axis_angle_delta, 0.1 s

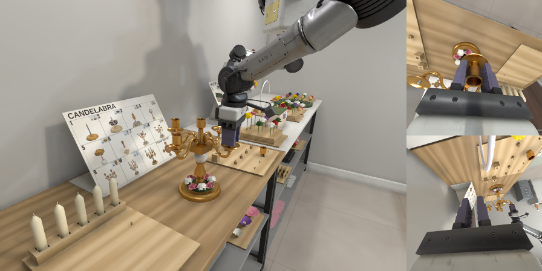R 222 -255 301, 28 49 -82, -86 50 0, 15. L 260 402 220, 2 -2 -100, 40 92 -1, 30. Base. Camera 333 1071 473, 1 -94 -34, -100 -2 2

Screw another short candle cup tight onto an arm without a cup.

right position: 0.0 0.0 0.0
left position: 0.0 0.0 0.0; rotation: 0.11 -0.07 -0.99 0.1; gripper: 2.8
base: 0.0 0.0 0.0
